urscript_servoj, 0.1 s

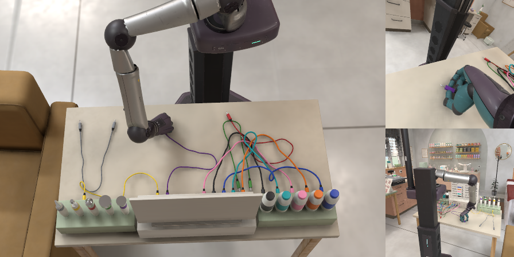R joints 83 98 35 78 122 -67 47, 194 -278 796, -20 -10 -97, -44 90 0, 2, tips 18 33 107, 18 57 108, 7 44 74, -10 40 66, -21 39 60. Torso joints 917. Base. Camera 1097 -319 2581, -44 8 -90, 22 98 -1
servoj([1.4530, 1.7121, 0.6078, 1.3652, 2.1206, -1.1680, 0.8178])
rq_move(249)
set_thumb([0.018, 0.033, 0.107])
set_index([0.018, 0.057, 0.108])
set_middle([0.007, 0.044, 0.074])
set_ring([-0.010, 0.040, 0.066])
set_little([-0.021, 0.039, 0.060])
set_torso([0.917])
set_base([0.000, 0.000, 0.0000])

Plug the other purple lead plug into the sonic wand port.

servoj([1.4528, 1.7151, 0.6066, 1.3614, 2.1196, -1.1671, 0.8161])
rq_move(255)
set_thumb([0.019, 0.043, 0.101])
set_index([0.020, 0.047, 0.101])
set_middle([0.007, 0.044, 0.072])
set_ring([-0.010, 0.041, 0.064])
set_little([-0.021, 0.040, 0.058])
set_base([0.000, 0.000, 0.0005])
